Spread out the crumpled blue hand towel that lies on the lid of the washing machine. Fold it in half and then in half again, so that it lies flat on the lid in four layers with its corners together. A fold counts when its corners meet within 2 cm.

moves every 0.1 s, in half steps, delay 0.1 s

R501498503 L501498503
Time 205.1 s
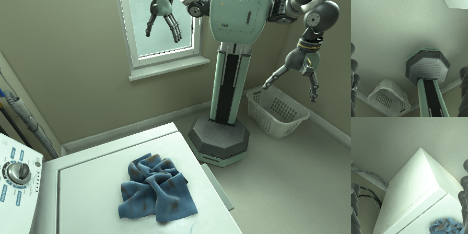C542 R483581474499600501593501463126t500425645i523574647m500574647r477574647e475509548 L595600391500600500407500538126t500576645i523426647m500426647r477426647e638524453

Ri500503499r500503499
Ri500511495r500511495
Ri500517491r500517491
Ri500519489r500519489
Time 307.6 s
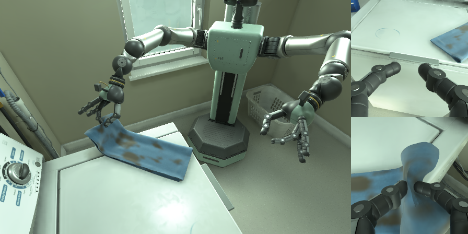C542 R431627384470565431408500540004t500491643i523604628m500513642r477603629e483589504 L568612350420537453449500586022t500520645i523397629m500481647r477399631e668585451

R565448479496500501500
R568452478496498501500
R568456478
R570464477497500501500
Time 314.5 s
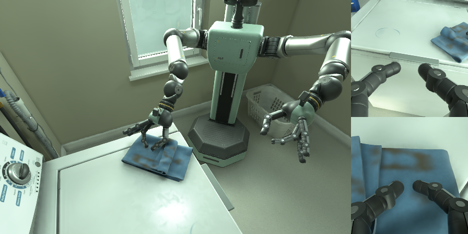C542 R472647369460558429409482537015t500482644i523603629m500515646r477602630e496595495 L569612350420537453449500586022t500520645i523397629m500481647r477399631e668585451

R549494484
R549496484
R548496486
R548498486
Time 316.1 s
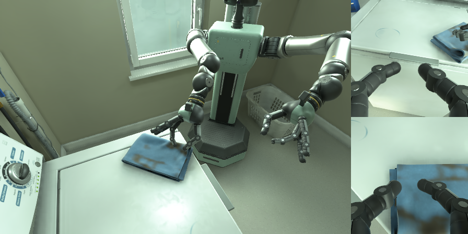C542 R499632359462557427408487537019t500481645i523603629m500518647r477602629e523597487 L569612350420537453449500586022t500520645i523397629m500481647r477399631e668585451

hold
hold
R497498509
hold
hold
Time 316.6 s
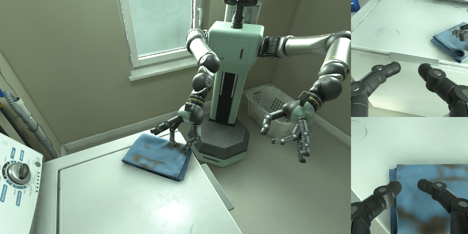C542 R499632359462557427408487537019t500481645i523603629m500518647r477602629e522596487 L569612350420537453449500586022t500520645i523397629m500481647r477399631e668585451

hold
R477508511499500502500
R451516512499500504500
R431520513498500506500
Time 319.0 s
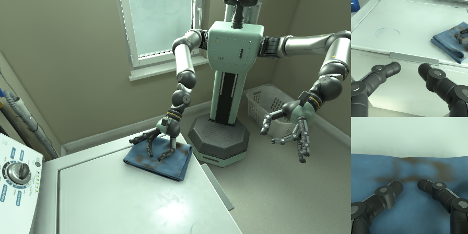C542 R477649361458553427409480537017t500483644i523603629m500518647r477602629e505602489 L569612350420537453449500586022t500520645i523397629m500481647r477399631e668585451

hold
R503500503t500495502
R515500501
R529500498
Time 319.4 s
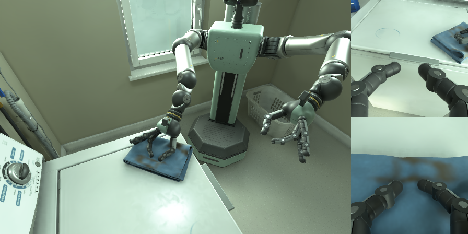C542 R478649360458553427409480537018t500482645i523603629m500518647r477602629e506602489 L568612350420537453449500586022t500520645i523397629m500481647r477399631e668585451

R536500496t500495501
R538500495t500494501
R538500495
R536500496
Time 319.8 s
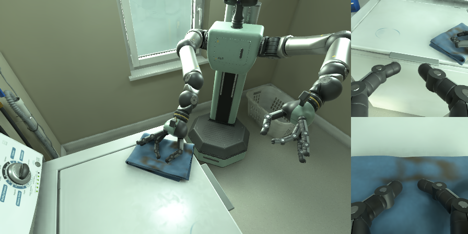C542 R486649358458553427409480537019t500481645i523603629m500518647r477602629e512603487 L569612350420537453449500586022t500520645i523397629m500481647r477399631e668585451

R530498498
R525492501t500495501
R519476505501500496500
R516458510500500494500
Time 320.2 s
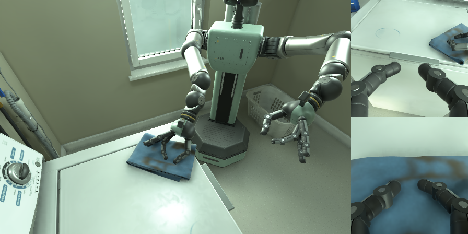C542 R492647357459554427409480537022t500478645i523603629m500518647r477602629e517604486 L568612350420537453449500586022t500520645i523397629m500481647r477399631e668585451

R515448516501502492500t500498501
R516446521501502492500t500502500
R518454521499500491500t500503499
R511464521498500493500t500503499
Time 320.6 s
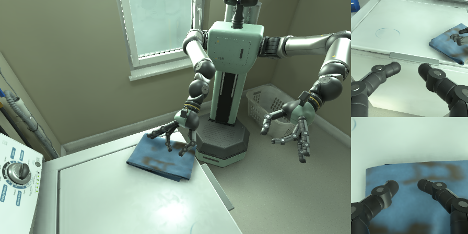C542 R496637360461557427408486538022t500478646i523603629m500518647r477602629e517596488 L569612350420537453449500586022t500520645i523397629m500481647r477399631e668585451

R503480514 L499498504
Rt500502500
R501498504
Rt500501500
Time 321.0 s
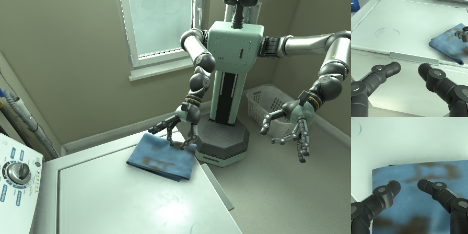C542 R497634361462557427408487538020t500480645i523603629m500518647r477602629e516594489 L569612350420537453449500586022t500520645i523397629m500481647r477399631e668585451

hold
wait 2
R499500504
hold
hold
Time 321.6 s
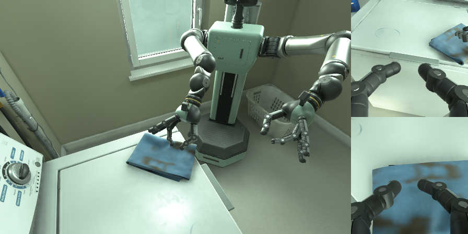C542 R497634361462557427408487538020t500480645i523603629m500518647r477602629e516594489 L569612350420537453449500586022t500520645i523397629m500481647r477399631e668585451

hold
R476502508499500502500
R452508510499500504500
R432514511498498506500
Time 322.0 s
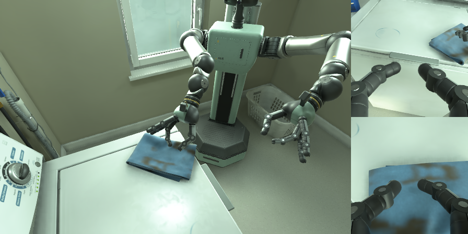C542 R492635361461556427408486538020t500480645i523603629m500518647r477602629e512594489 L569612350420537453449500586022t500520645i523397629m500481647r477399631e668585451

R426514511500498506500
R426514511500500506500
R435514510500500506500
R450514507498500506500
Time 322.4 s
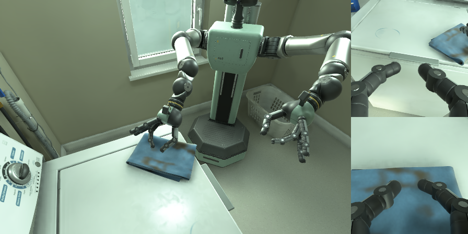C542 R476639363459554427409482537020t500480645i523603629m500518647r477602629e503595492 L569612350420537453449500586022t500520645i523397629m500481647r477399631e668585451

R464516506499500504500
R473520505
R477522504
R483524505
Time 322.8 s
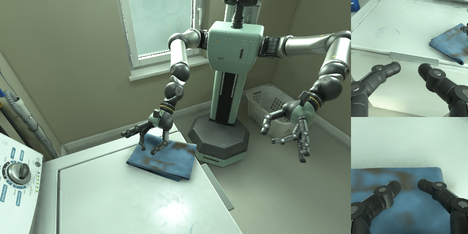C542 R469644363458553426409480537020t500480645i523603629m500518647r477602629e500598492 L569612350420537453449500586022t500520645i523397629m500481647r477399631e668585451

R488528504499500502500
R488524504
R488516504
R485508507
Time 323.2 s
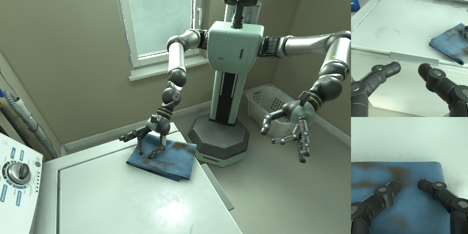C542 R467649363458553426409479537020t500480645i523603629m500518647r477602629e498601492 L569612350420537453449500586022t500520645i523397629m500481647r477399631e668585451

R482502508
R479500510
R480502508
R487500506
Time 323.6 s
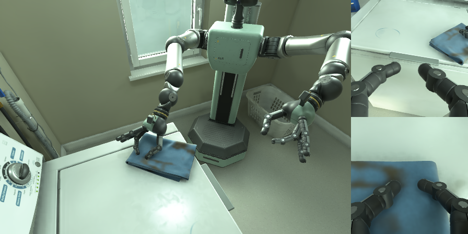C542 R463649364458553426409480537020t500480645i523603629m500518647r477602629e496601493 L569612350420537453449500586022t500520645i523397629m500481647r477399631e668585451

hold
hold
hold
R496502505t500502499
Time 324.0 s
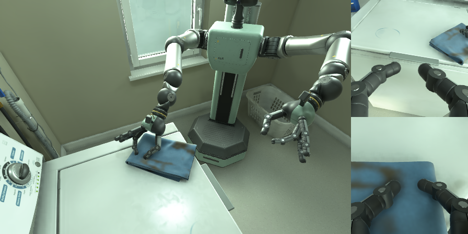C542 R463649364458553426409480537021t500480645i523603629m500518647r477602629e496601493 L569612350420537453449500586022t500520645i523397629m500481647r477399631e668585451

R494504504
R490504505
R485504505
R481502506
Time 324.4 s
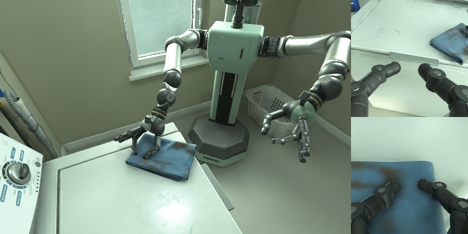C542 R462650364458553426409480537020t500480645i523603629m500518647r477602629e496602493 L569612350420537453449500586022t500520645i523397629m500481647r477399631e668585451

R481502506t500502500
R485502505
hold
Rt500503500
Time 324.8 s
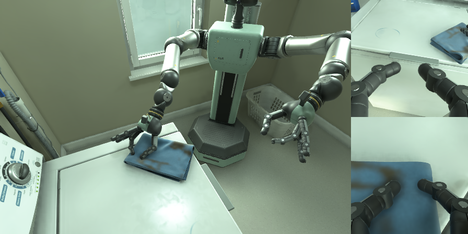C542 R459650364458553426409480537021t500479645i523603629m500518647r477602629e495602493 L569612350420537453449500586022t500520645i523397629m500481647r477399631e668585451

hold
hold
R496504505
R494506504
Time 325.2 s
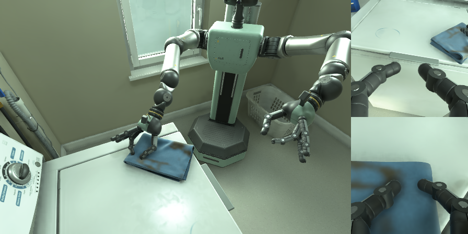C542 R459650364458553426409480537020t500480645i523603629m500518647r477602629e495602493 L569612350420537453449500586022t500520645i523397629m500481647r477399631e668585451

R492506505t500503499
R487504506
R483504505
R485506505
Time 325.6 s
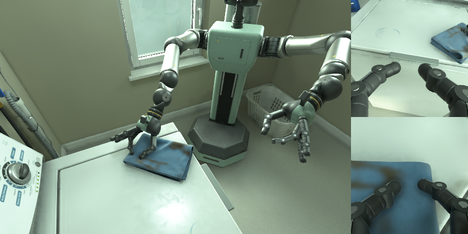C542 R458650364458553426409480537020t500480645i523603629m500518647r477602629e495603493 L569612350420537453449500586022t500520645i523397629m500481647r477399631e668585451

hold
hold
hold
hold
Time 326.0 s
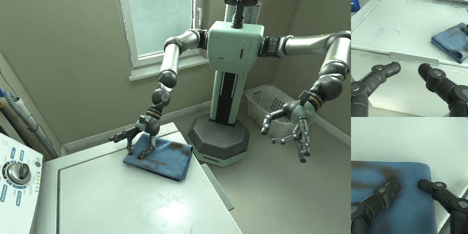C542 R458650364459553426409480537020t500480645i523603629m500518647r477602629e494603493 L569612350420537453449500586022t500520645i523397629m500481647r477399631e668585451

hold
Rt500504499
R494502506t500502499m500502500
R495488507t500498499m500505500
R498472506500500500500t500494499m500508500
R506462502t500489499m500510500
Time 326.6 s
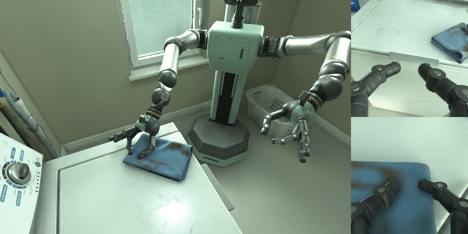C542 R457648364458553426409480537025t500478645i523603629m500521647r477602629e494601493 L568612350420537453449500586022t500520645i523397629m500481647r477399631e668585451

R516460502t500486500m500511500
R533470497501500503500t500486500m500512500
R544482490501500504500t500487501m500512500 L499498502500502500500
R559488485499500504500t500489501m500511500
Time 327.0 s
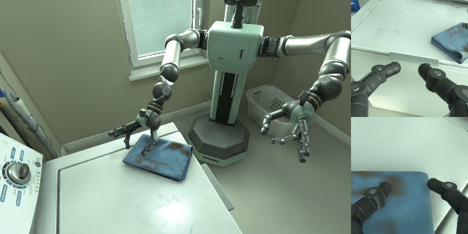C542 R462641363458553426409479537051t500465644i523603629m500534647r477602629e500599492 L569612350420537453450500586022t500520645i523397629m500481647r477399631e668585451

R563490485
R568488484499500504500
R566490483 L501496504
R560494486497500503500
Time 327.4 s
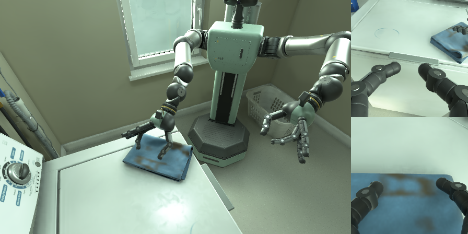C542 R476639358457551426410477537068t500456645i523603629m500542647r477602629e513602487 L568612350420537454450500587022t500520645i523397629m500481647r477399631e668585451

R553502489497498503500
R545508493497498503500
R545514493496500501500
R541516494496500501500e565554485
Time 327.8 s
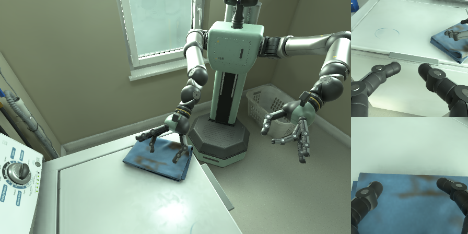C542 R487640354457549424410476536069t500456645i523603629m500543647r477602629e523607484 L568612350420537454450500587022t500520645i523397629m500481647r477399631e668585451

R536516496e555550490
R520508503497500501500e527526497
hold
hold
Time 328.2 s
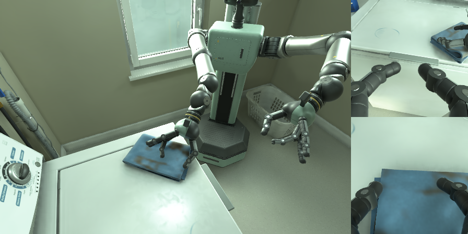C542 R494642352456547423410476537069t500456645i523603629m500543647r477602629e530613483 L569612350420537454450500587022t500520645i523397629m500481647r477399631e668585451

hold
hold
hold
R504508506e491494501
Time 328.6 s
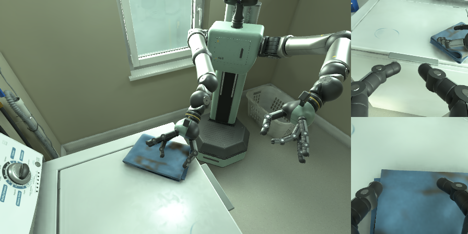C542 R494643352456547423410476537069t500456645i523603629m500543647r477602629e530613483 L568612350420537454450500587022t500520645i523397629m500481647r477399631e668585451

R504510506e487492500
hold
hold
hold
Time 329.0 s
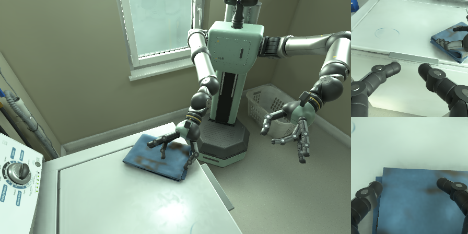C542 R494644351456547423410477537069t500456645i523603629m500543647r477602629e528611483 L568612350420537454450500587022t500520645i523397629m500481647r477399631e668585451

hold
hold
hold
R495506507499490502500
R496510505499482504500
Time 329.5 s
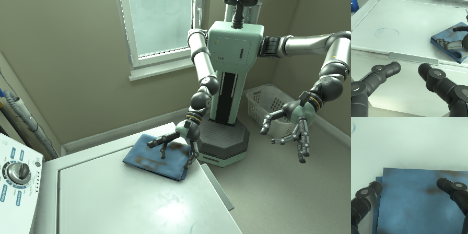C542 R495645351457547423410476536069t500456645i523603629m500543647r477602629e525607484 L568612350420537454450500587022t500520645i523397629m500481647r477399631e668585451

R494508504497478501500e430478511
R500514500496478499500e442502508
R496514501496488499500e467514503
R501514503e490520498
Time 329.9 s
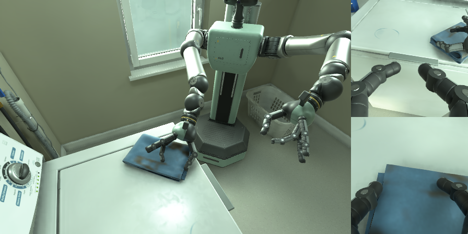C542 R494648351468545416406476523069t500456645i523603629m500543647r477602629e512604487 L568612350420537454450500587022t500520645i523397629m500481647r477399631e668585451

R501512504e499522496
R498512506e501522496
Rt500499499
hold
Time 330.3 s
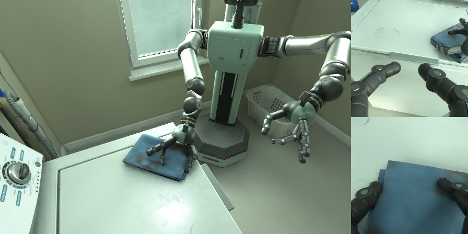C542 R494650350469544416405476522069t500456645i523603629m500543647r477602629e511605487 L569612350420537454450500587022t500520645i523397629m500481647r477399631e668585451

L499498504
hold
hold
R494502504
